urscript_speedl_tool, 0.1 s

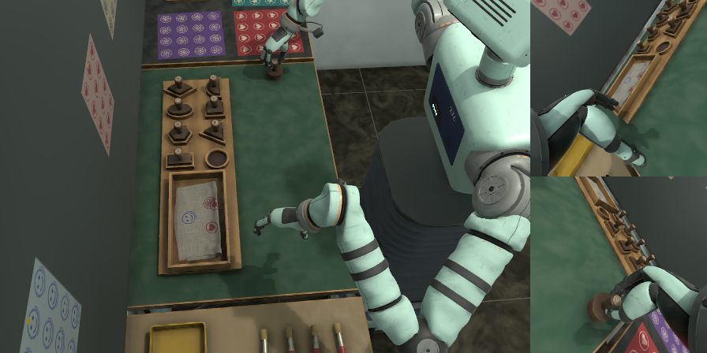R 60 1039 1047, 1 100 0, -87 1 -50, 16, tips 12 24 105, 18 52 106, 3 52 105. L 67 958 459, 0 100 -1, 99 0 -17, 81, tips 13 10 103, 18 -89 104, 3 -90 106. Base. Camera 1095, 3 85 53, 100 -3 0

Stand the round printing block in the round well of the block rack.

speedl(in_tool([0.017, 0.022, -0.074, 0.00, 0.00, 0.00]), a=5) # right
rq_move(253) # right
set_thumb([0.000, 0.000, 0.000]) # right
set_index([0.000, 0.000, 0.000]) # right
set_middle([0.000, 0.000, 0.000]) # right
speedl(in_tool([0.000, 0.000, 0.000, 0.00, 0.00, 0.00]), a=5) # left
rq_move(0) # left
set_thumb([0.000, 0.000, 0.000]) # left
set_index([0.000, 0.000, 0.000]) # left
set_middle([0.000, 0.000, 0.000]) # left
set_base([0.000, 0.000, 0.00])
